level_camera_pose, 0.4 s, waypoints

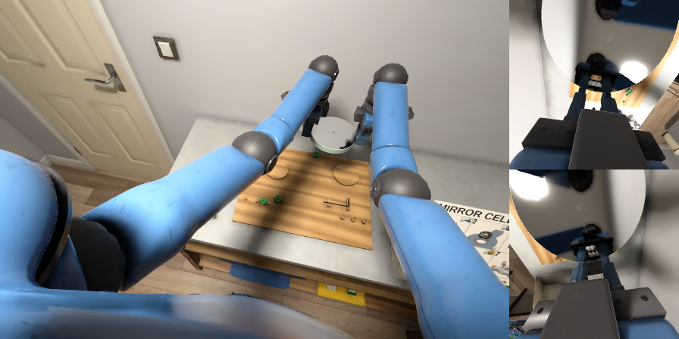R 350 610 536, 2 100 0, 21 0 98, 30. L 177 611 573, -2 100 0, -21 0 -98, 30. Base. Camera 851, 0 83 56, 100 0 0
R588652384502600500521500598030 L544653393498600500479500402030 B500500500

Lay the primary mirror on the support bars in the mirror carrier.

R585652385500600500522500598030 L546652393500600500479500402030 B499510500
